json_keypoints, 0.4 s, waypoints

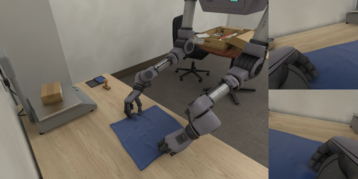R 517 -137 18, 13 47 -87, 99 -7 11, 30, tips 16 23 124, 22 67 125, 5 69 125, -11 40 66, -27 38 59. L 537 127 18, 8 -48 -87, -99 4 -11, 30, tips 16 -23 124, 22 -68 125, 5 -68 125, -11 -40 66, -27 -38 60. Base. Camera 924 544 649, -45 -74 -51, -83 55 -7
{"right": {"points": [501.5, -193.5, 122.9, 492.2, -135.2, 15.4, 542.1, -138.9, 20.8], "thumb": [16.0, 23.0, 124.4], "index": [22.3, 67.5, 125.4], "middle": [5.0, 69.1, 125.1], "ring": [-11.3, 40.4, 65.6], "little": [-27.1, 38.0, 59.0]}, "left": {"points": [527.5, 184.9, 123.1, 511.6, 127.9, 15.7, 561.6, 125.7, 21.2], "thumb": [15.7, -22.9, 124.5], "index": [22.4, -68.0, 125.3], "middle": [5.0, -68.4, 125.4], "ring": [-11.3, -40.2, 66.1], "little": [-27.1, -37.7, 59.7]}, "base": [0.0, 0.0, 0.000]}

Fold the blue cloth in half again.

{"right": {"points": [499.9, -192.7, 120.2, 497.6, -135.0, 13.5, 533.2, -137.7, 17.4], "thumb": [14.9, 30.8, 124.6], "index": [21.0, 58.9, 125.5], "middle": [5.0, 61.7, 125.1], "ring": [-11.5, 40.4, 65.7], "little": [-26.7, 38.0, 59.1]}, "left": {"points": [526.1, 183.2, 120.2, 517.0, 126.2, 13.5, 552.5, 124.7, 17.3], "thumb": [14.9, -29.2, 124.7], "index": [22.1, -59.8, 125.3], "middle": [5.0, -60.5, 125.5], "ring": [-11.5, -40.2, 66.0], "little": [-26.7, -37.8, 59.1]}}
